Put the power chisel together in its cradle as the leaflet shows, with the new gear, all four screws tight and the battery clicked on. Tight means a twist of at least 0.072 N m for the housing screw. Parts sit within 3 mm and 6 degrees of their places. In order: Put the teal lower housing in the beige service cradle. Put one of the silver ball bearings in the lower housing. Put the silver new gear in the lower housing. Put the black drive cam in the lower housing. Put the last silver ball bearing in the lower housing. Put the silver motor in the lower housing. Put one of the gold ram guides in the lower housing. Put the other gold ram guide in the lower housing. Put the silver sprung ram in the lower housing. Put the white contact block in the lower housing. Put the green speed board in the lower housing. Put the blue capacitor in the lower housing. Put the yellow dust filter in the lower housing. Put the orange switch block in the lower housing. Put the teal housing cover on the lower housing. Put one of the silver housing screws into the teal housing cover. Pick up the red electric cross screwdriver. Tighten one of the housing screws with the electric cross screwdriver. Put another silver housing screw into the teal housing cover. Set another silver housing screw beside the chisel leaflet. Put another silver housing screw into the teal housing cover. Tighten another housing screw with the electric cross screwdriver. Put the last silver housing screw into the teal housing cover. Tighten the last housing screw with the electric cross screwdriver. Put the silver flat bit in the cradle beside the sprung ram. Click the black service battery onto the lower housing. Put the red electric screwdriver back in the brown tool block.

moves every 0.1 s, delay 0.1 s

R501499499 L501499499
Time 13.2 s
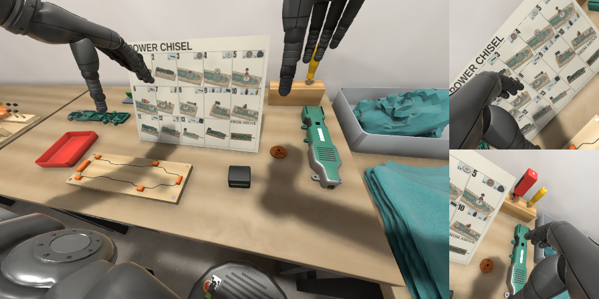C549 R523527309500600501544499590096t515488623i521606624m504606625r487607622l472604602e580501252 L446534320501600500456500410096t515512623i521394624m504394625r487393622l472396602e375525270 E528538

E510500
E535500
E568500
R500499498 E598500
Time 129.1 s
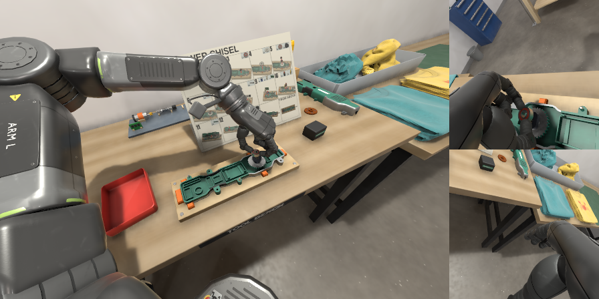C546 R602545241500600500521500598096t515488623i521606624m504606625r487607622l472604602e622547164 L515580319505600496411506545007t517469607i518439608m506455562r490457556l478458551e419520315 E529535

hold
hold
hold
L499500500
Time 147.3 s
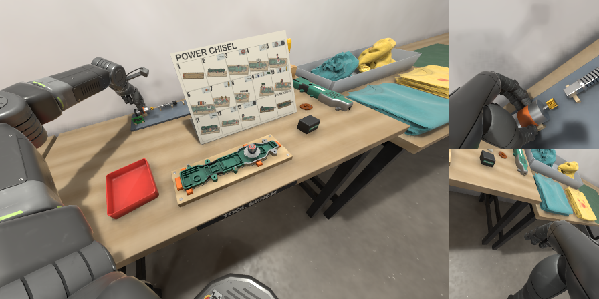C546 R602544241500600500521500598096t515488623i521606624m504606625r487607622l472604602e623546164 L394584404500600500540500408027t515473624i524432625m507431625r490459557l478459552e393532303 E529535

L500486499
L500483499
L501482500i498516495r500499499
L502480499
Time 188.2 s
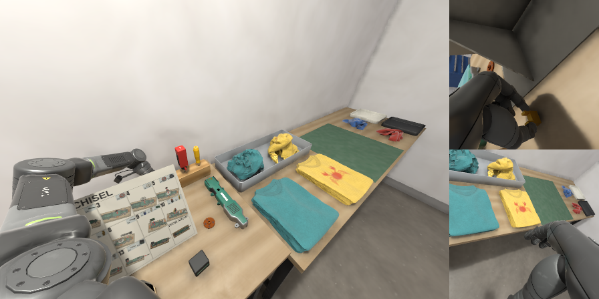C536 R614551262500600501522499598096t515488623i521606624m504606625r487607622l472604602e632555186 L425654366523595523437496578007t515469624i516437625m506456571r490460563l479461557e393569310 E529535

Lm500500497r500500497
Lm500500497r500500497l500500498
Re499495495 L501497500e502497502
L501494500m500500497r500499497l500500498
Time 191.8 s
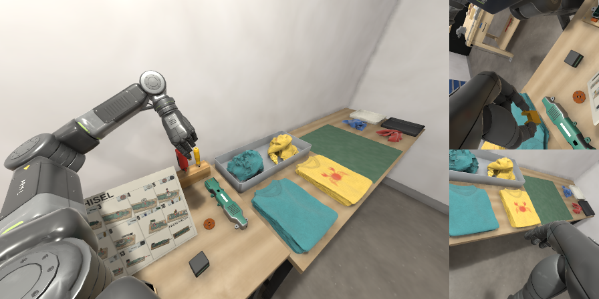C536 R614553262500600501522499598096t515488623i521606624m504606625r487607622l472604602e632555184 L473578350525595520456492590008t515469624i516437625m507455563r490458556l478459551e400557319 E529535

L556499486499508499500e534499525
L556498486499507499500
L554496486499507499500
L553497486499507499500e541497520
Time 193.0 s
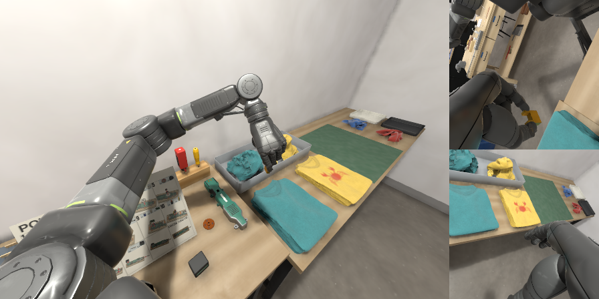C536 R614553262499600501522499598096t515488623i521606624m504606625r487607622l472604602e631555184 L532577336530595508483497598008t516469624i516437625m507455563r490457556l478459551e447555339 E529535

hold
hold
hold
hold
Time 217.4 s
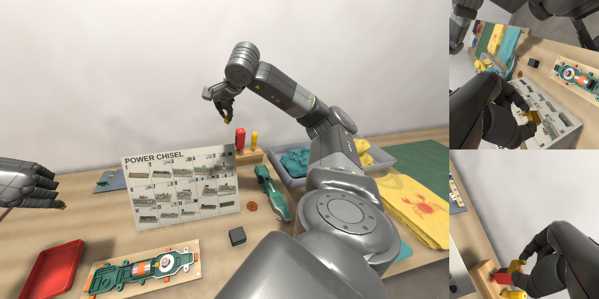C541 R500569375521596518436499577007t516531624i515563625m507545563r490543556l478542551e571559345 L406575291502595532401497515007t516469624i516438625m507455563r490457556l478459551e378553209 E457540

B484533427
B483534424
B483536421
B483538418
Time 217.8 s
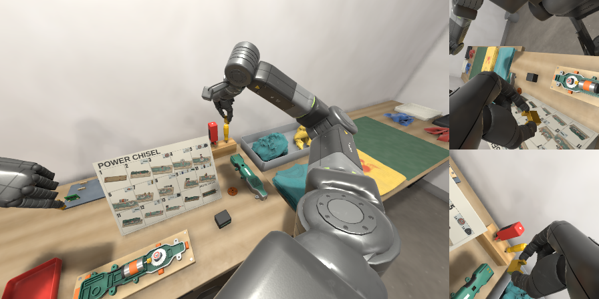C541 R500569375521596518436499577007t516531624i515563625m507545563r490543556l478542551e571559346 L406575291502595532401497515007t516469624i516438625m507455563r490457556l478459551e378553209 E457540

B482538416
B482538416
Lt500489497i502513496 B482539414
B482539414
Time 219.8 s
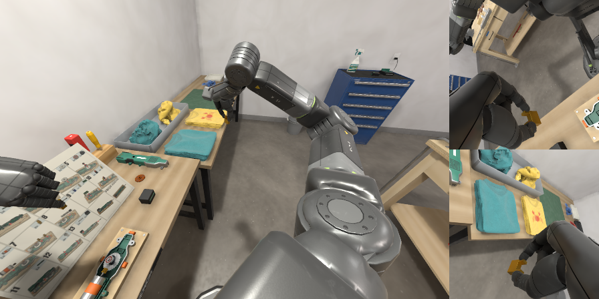C540 R501569375521596518436499577007t515532624i515563625m507545563r490543556l478542551e574559342 L406575291502595532401497515007t515469624i516438625m507455563r490457556l478459551e377553212 E457540

hold
hold
hold
hold
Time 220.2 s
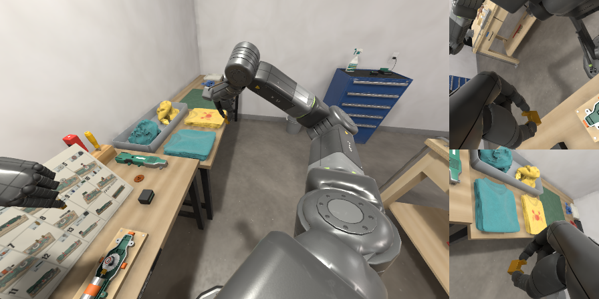C541 R500569375521596518436499577007t515532624i515563625m507545563r490543556l478542551e574559341 L406575291502595532401497515007t516469624i516438625m507455563r490457556l478459551e377553211 E457540

hold
hold
hold
hold
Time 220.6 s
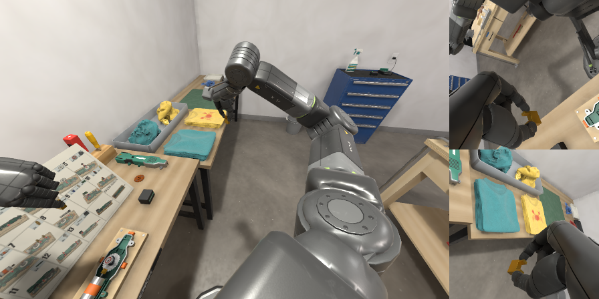C540 R501569375521596518436499577007t515532624i515563625m507545563r490543556l478542551e574559342 L406575291502595532401497515007t516469624i516438625m507455563r490457556l478459551e377553211 E457540

E508500
E530499
E563497
E597495
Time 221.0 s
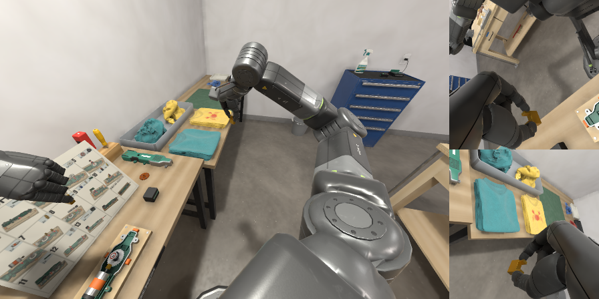C540 R516569374523596516445499583007t515532624i515563625m507545563r490543556l478542551e586559333 L413575301505595532403497525007t516469624i516438625m507455563r490457556l478459551e376553224 E463540

E623493
E636493
E634493
E618494
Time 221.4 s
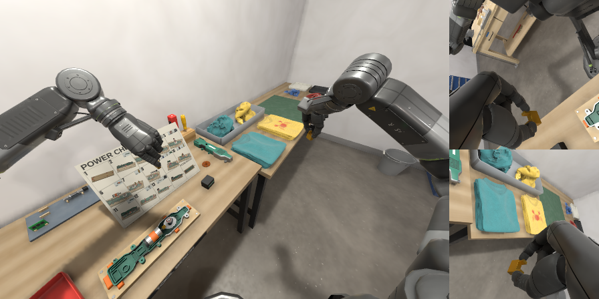C539 R589570345528596502495499600007t515532624i515563625m507545563r490543556l478542551e628559274 L464576335521595525430497571007t516469624i516438625m507455563r490457556l478459551e392553288 E494538

E588495
hold
hold
hold
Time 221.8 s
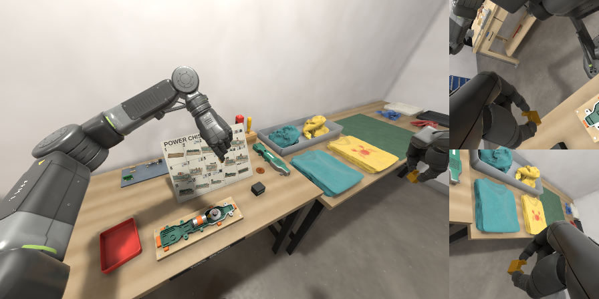C538 R621570313527596494525499597007t515532624i515563625m507545563r490543556l478542551e637560234 L498576340527595517454497589007t516469624i516438625m507455563r490457556l478459551e416554317 E511537

hold
hold
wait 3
R498501499e500504501 L498502499e502510501
R498506499e500509501 L498507499e505521502
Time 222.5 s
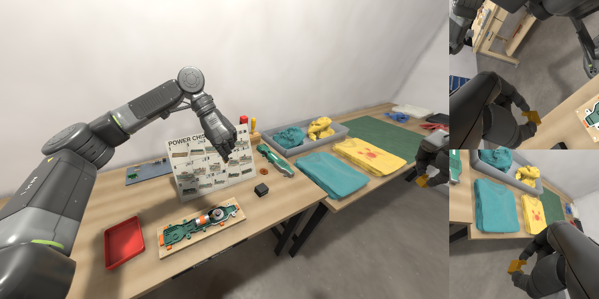C538 R621570312527596494526499597007t515532624i515563625m507545563r490543556l478542551e637560233 L498576340527595517454497589007t516469624i516438625m507455563r490457556l478459551e416555318 E511537

R498512499e500515501 L499513499e507530503
R499517499e500519501 L499517499e507533503
R499521499e500524502 L499522499e506536503
R499525499e500527501 L499526499e506539503
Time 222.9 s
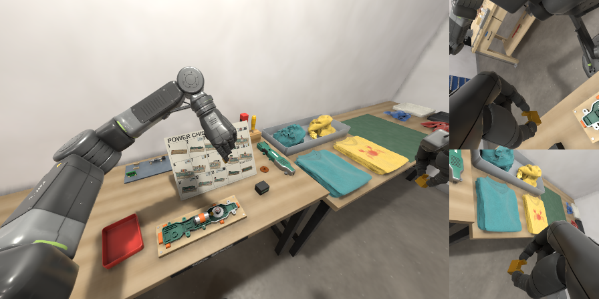C538 R621570312527596494526499597007t515532624i515563625m507545563r490543556l478542551e637561233 L498576340527595517454497589007t516469624i516438625m507455563r490457556l478459551e419562319 E511537

R498529500e501527499 L499529500e506540503
R499528500e501526499 L498528500e505538503
R499525500e501525501 L499525499e504534503
R498522499e501524502 L499523499e504532503
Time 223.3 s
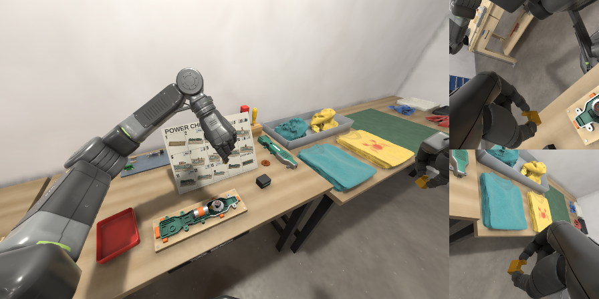C539 R621572310527596494526499597007t515532624i515563625m507545563r490543556l478542551e637560231 L498577338527595517454497589007t516469624i516438625m507455563r490457556l478459551e420566318 E511537

R498520499e501522502 L498521499e503528503
R499518499499500500500e501521502 L498519499e503526503
R499519499e501519502 L499519499499500500500e503525504
R498520500e501521502 L499520499e503527504
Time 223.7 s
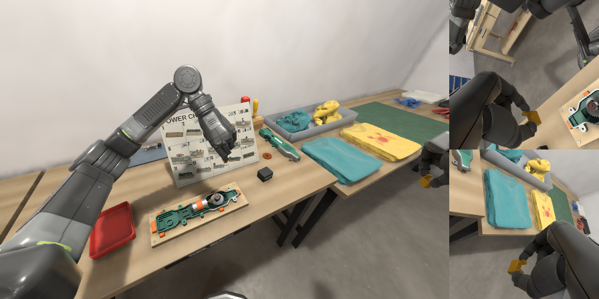C540 R620572308527596493526500597007t515532624i515563625m507545563r490543556l478542551e637561229 L497578336527595517454497589007t516469624i516438625m507455563r490457556l478459551e421570317 E511537

R499518500t502511497e501521502 L499519500e503526505
R499518499e501522502 L499519500e502526505
R499520499e502523501 L499521499e502528505
R498522499e502523501 L498522499e503530505
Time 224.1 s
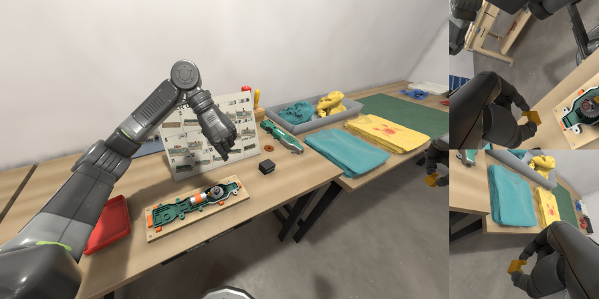C541 R620570305527596493526500597007t516532624i515563625m507545563r490543556l478542551e636561226 L497577333527595516454498589007t516469624i516438625m507455563r490457556l478459551e421571315 E511537

R498519500e502522502 L498520499t503488497i501512496e503528506
R498520499e502523502 L499521499e503529506
R499519499e502523502 L499519499e503528506
R499520499e502522502 L499520499e503528506
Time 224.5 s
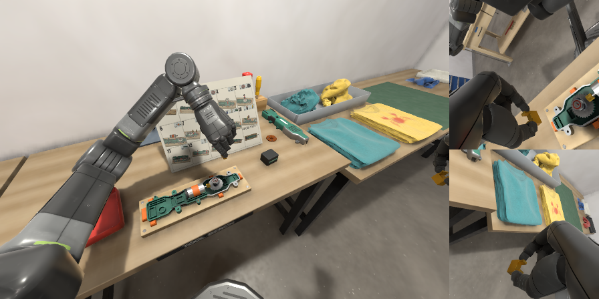C543 R618569300527596493526500597007t516532624i515563625m507545563r490543556l478542551e636560222 L496575328527595516454498589007t517469625i515438625m507455563r490457556l478459551e421573313 E511537

R499519499e502521502 L498519499t500488496e503527507
R499518499e502523503 L498519499e503528508
R498518499e502524504 L499519499e504529508
R499517499e502524504 L499517499e505528509
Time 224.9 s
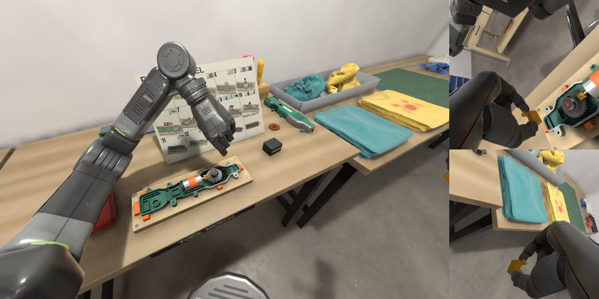C546 R617567294527596493525500597007t516532624i515563625m507545563r490543556l478542551e636558218 L494573322527595517454498589007t517469624i515438625m507455563r490457556l478459551e421574310 E511537

R499513498e502523506 L499513499e506526510
R499507498e501518505 L499508498501500500500t499488497e506519508
R498501498501500500500t500511497i502488496 L499502498
hold
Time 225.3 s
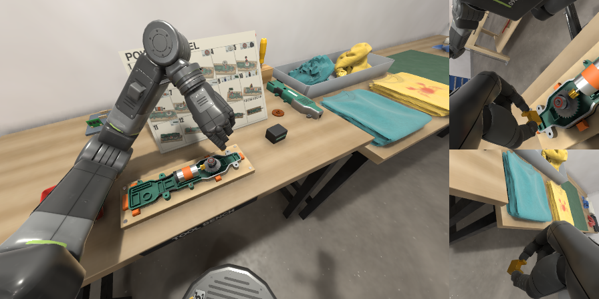C549 R616562289527596493525500597007t516532624i515563625m507545563r490543556l478542551e636555214 L493568316527595517454497589007t517469624i515438625m507455563r490457556l478459551e422572307 E511537

L498499498
hold
L499501500
R499500500
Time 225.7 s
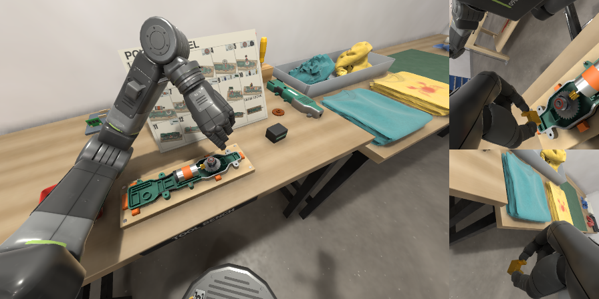C549 R616562289527596494525499597007t516531624i516563625m507545563r490543556l478542551e636555214 L493568316527595517454497589007t516469624i515438625m507455563r490457556l478459551e422572307 E511537

Le494495500
Le485485500
Le479476499
Le479473497
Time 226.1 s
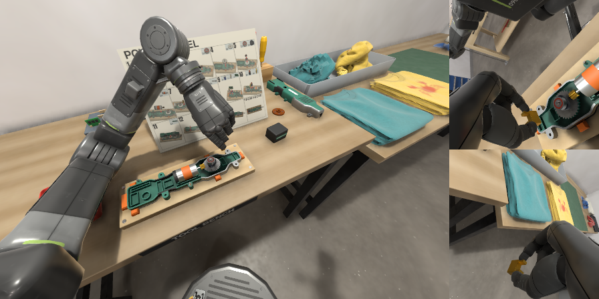C549 R616562288527596494525499597007t516531624i516563625m507545563r490543556l478542551e636555214 L493568316527595517454497589007t516469624i515438625m507455563r490457556l478459551e417566307 E511537

Le481473496
Le483473496
Le484473495
Le486472495
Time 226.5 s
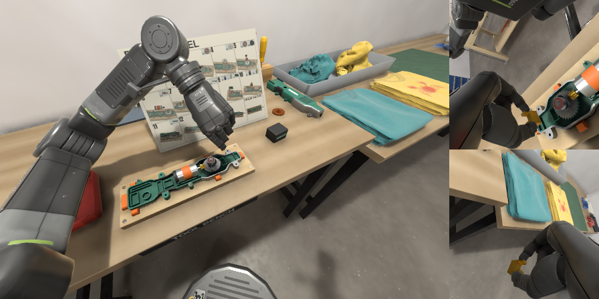C549 R616562288527596494525499597007t516531624i516563625m507545563r490543556l478542551e636555214 L493568316527595517454497589007t516469624i515438625m507455563r490457556l478459551e409555305 E511537

Le489474494
hold
hold
Lt499488496
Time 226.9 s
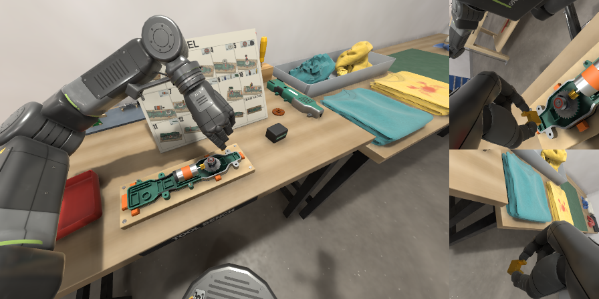C548 R616563289527596494525499597007t516531624i516563625m507545563r490543556l478542551e636555214 L493568316527595518454497589007t516469624i515438625m507455563r490457556l478459551e407549304 E511537

hold
hold
L499503498
L499507497501501499500
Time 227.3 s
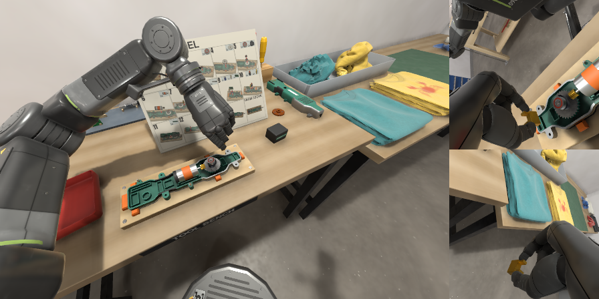C549 R616563289527596494525499597007t516531624i516563625m507545563r490543556l478542551e636555214 L493569316527595517454497589007t514469624i515438625m507455563r490457556l478459551e407549303 E511537

L498511497501501498500
L498513497501502497500e493506497
L498516497
L499515497500502498500t502488497
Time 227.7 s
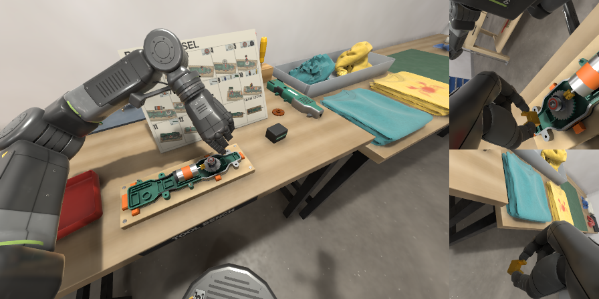C549 R616562288527596494525499597007t516531624i516563625m507545563r490543556l478542551e636555214 L493573315530594518456497590007t514469624i515438625m507455563r490457556l478459551e404551302 E511537

L499512497500501498500
L499508497501501498500
L499503498
hold
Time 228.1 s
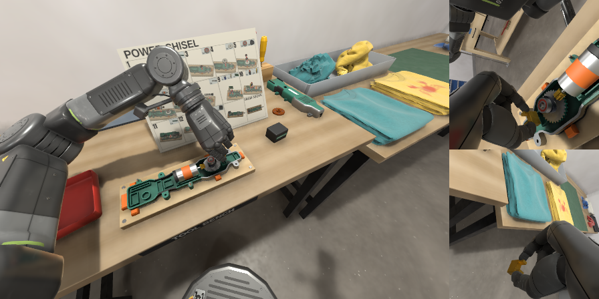C549 R616562288527596494525499597007t516531624i516563625m507545563r490543556l478542551e636555214 L493578314532593518457497590007t515469624i515438625m507455563r490457556l478459551e403554301 E511537

hold
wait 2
L499500499
L499501499
L499503499
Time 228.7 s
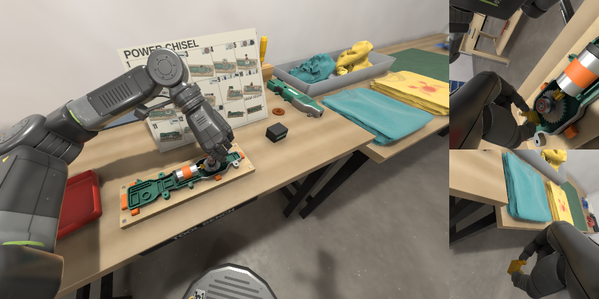C549 R616562288527596494525499597007t516531624i516563625m507545563r490543556l478542551e636555214 L493579314532593518457497590007t515469624i515438625m507455563r490457556l478459551e403554301 E511537

L498503499
L499502499
L499501499
L499501499
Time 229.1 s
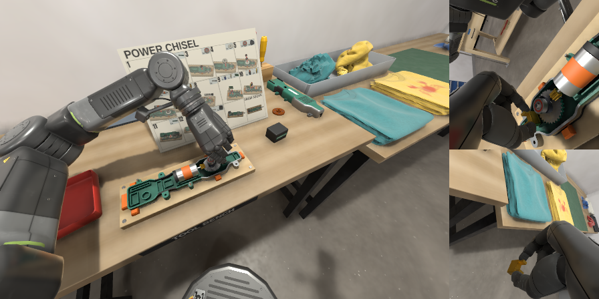C549 R616562288527596494525499597007t516531624i516563625m507545563r490543556l478542551e636555214 L493580314532593518457497590007t515469624i515438625m507455563r490457556l478459551e403555301 E511537

L499500499
hold
hold
L499499499499499499500
L499499498498498499500
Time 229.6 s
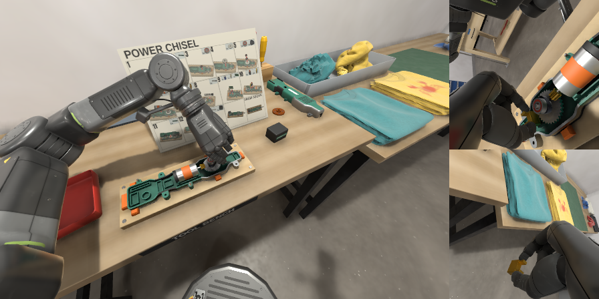C549 R616562288527596494525499597007t516531624i516563625m507545563r490543556l478542551e636555214 L493580314533593518457498590007t515469624i515438625m507455563r490457556l478459551e402555301 E511537

L499500498498498499500
hold
hold
L499501499
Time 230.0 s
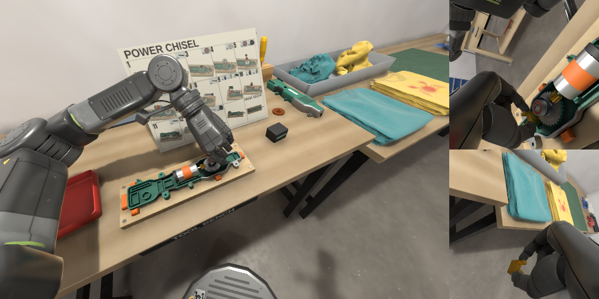C549 R616562288527596494525499597007t516531624i516563625m507545563r490543556l478542551e636555214 L493580314533593517455500589007t515469624i515438625m507455563r490457556l478459551e402555301 E511537

L499502500
L499503500t503487496
L499503500
L499504500
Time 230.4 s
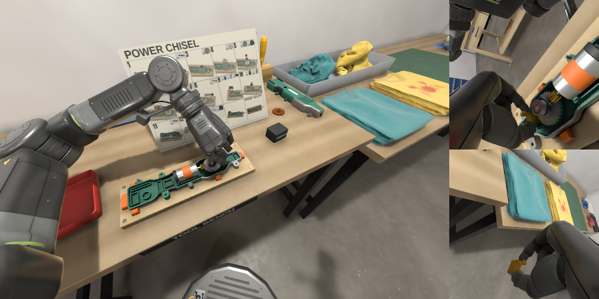C549 R616562289527596494525499597007t516531624i516563625m507545563r490543556l478542551e636555214 L493581314533593517455500589007t515469624i515438625m507455563r490457556l478459551e402556301 E511537

hold
hold
L498502500
L498501500
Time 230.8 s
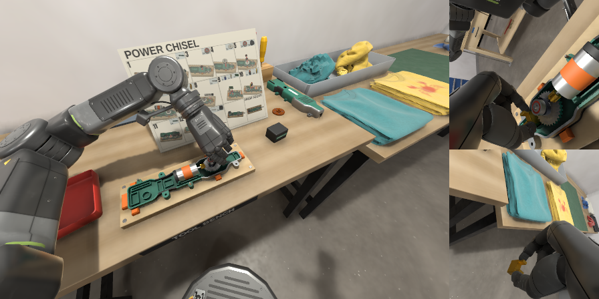C549 R616562289527596494525499597007t516531624i516563625m507545563r490543556l478542551e636555214 L493581314533593517455500589007t515469624i515438625m507455563r490457556l478459551e402556301 E511537

hold
L499500501
hold
hold
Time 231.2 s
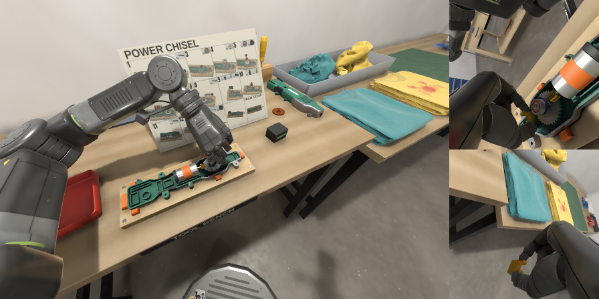C549 R616562289527596494525499597007t516531624i516563625m507545563r490543556l478542551e636555214 L493581314533593517455500589007t516468624i515438625m507455563r490457556l478459551e402556301 E511537

L500501499
Lt501488497
hold
hold
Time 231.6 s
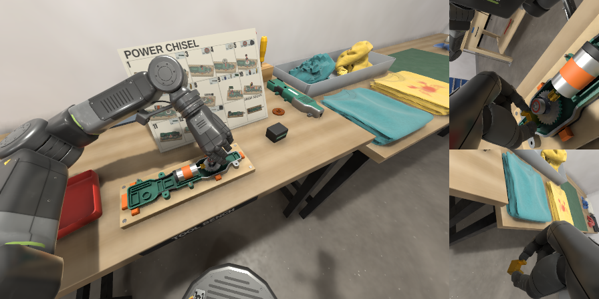C549 R616562289527596494525499597007t516531624i516563625m507545563r490543556l478542551e636555214 L493581314533593517455500589007t516469624i515438625m507455563r490457556l478459551e402556301 E511537

hold
hold
L500501499
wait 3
L500502500
hold
hold
L499498500498501501500
L498495500497501501500
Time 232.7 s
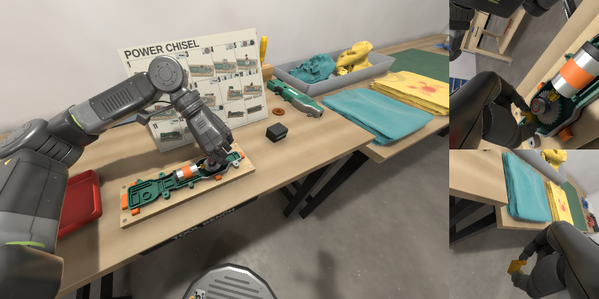C549 R616562289527596494525499597007t516531624i516563625m507545563r490543556l478542551e636555214 L493581314533593516456500590007t516469624i515438625m507455563r490457556l478459551e402556301 E511537

hold
L499497499499500500500t500488496
L499499498
L499500499
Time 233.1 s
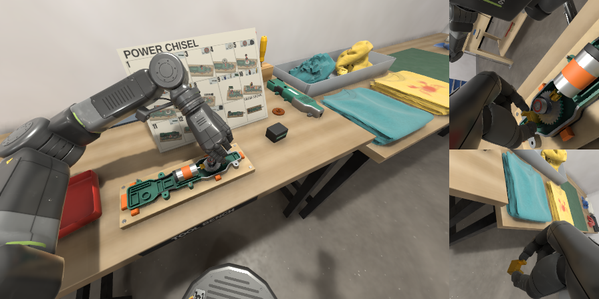C549 R616562288527596494525499597007t516531624i516563625m507545563r490543556l478542551e636555214 L493580314532594514456502590007t515469624i515438625m507455563r490457556l478459551e403556301 E511537

hold
Rt501512496i501489497
hold
hold
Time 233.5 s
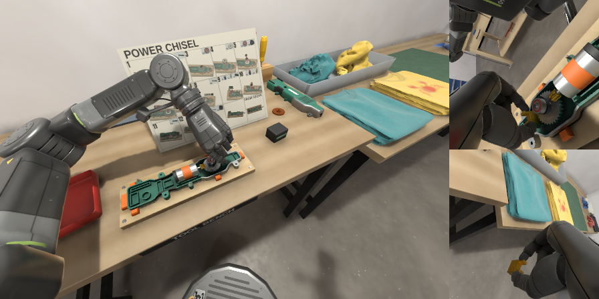C549 R616562288527596494525499597007t516532624i515563625m507545563r490543556l478542551e636555214 L493580314532594514456502590007t515469624i515438625m507455563r490457556l478459551e403556301 E511537

L500499499
L500499498
L500500498
L499501498
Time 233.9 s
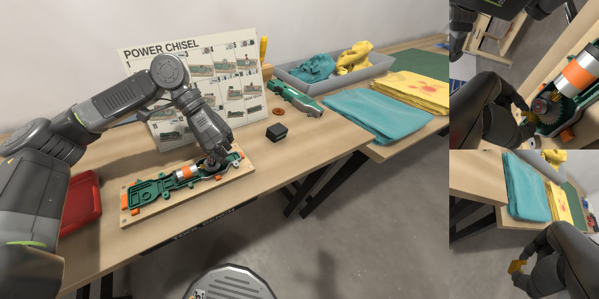C549 R616562288527596494525499597007t516532624i515563625m507545563r490543556l478542551e636555214 L493580314532594514456502590007t515469624i515438625m507455563r490457556l478459551e403556301 E511537

L499501499
L499502499
L499502499
hold
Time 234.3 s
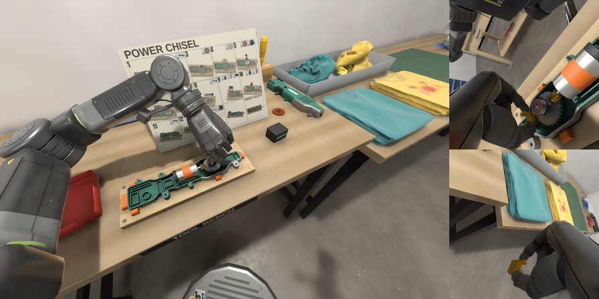C549 R616562289527596494525499597007t516532624i515563625m507545563r490543556l478542551e636555214 L493581314532594514456502590007t515469624i515438625m507455563r490457556l478459551e403556301 E511537

hold
L499501499498500501500
L500500500496500502500
L500500501495500503500
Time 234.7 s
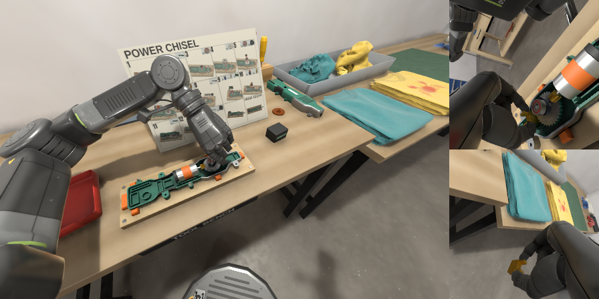C549 R616562289527596494525499597007t516532624i515563625m507545563r490543556l478542551e636555214 L493581314531594511456504590007t515469624i515438625m507455563r490457556l478459551e404556302 E511537

L501501501495500503500e508497504
L500501501496500502500
L500500500
L500501500
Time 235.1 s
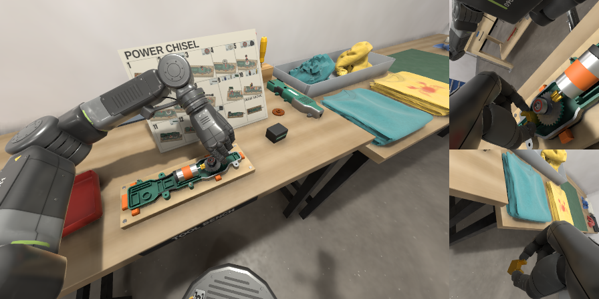C549 R616562289527596494525499597007t516532624i515563625m507545563r490543556l478542551e636555214 L493581314529596506456508589007t515469624i515438625m507455563r490457556l478459551e406556303 E511537

L500501501
hold
L500501501501500500500
L499502500503500499500
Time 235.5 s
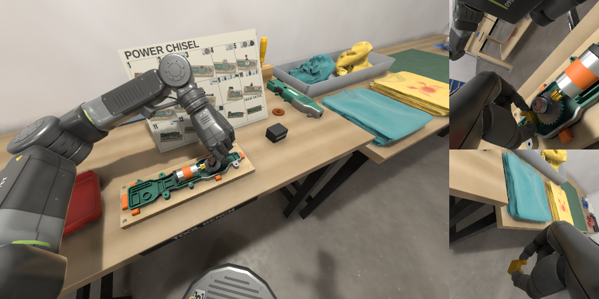C549 R616562289527596494525499597007t516532624i515563625m507545563r490543556l478542551e636555214 L494581315529596506456508589007t515469624i515438625m507455563r490457556l478459551e406556303 E511537

L499502499505500498500
Rt500511497i502487496 L498502498506500497500
L498502498505500497500
hold
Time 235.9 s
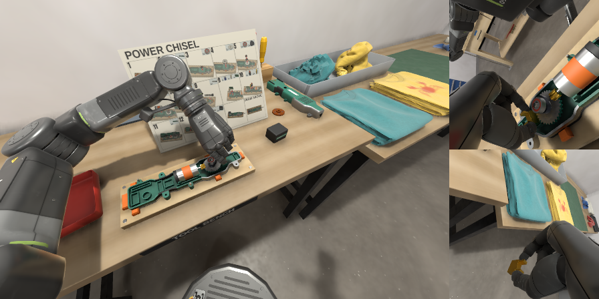C549 R616562289527596494525499597007t515532624i515563625m507545563r490543556l478542551e636555214 L493581315532594512456503590007t515469624i515438625m507455563r490457556l478459551e403556302 E511537

L499502499
L499502499501500500500
hold
hold
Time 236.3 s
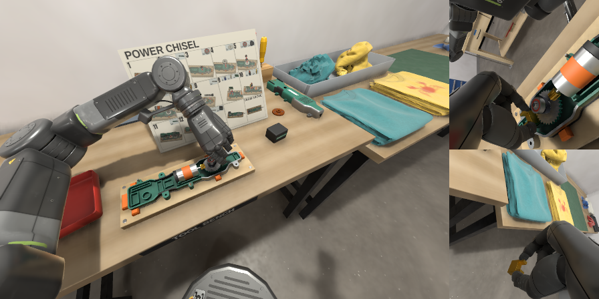C549 R616562289527596494525499597007t515531624i515563625m507545563r490543556l478542551e636555214 L493581315533593514456502590007t515469624i515438625m507455563r490457556l478459551e403556302 E511537

L499501499
L499499499
L499498499
L499497499
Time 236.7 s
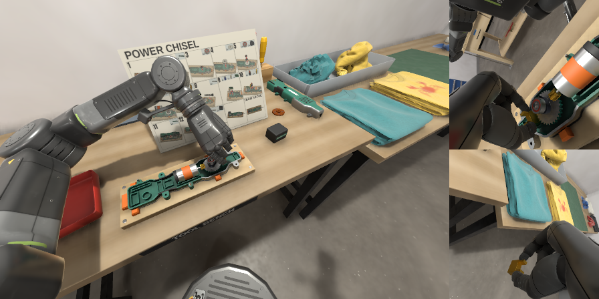C549 R616562289527596494525499597007t515531624i515563625m507545563r490543556l478542551e636555214 L493581314533594514456502590007t515469624i515438625m507455563r490457556l478459551e403556302 E511537

L499497499
hold
L499499499
L499500499
hold
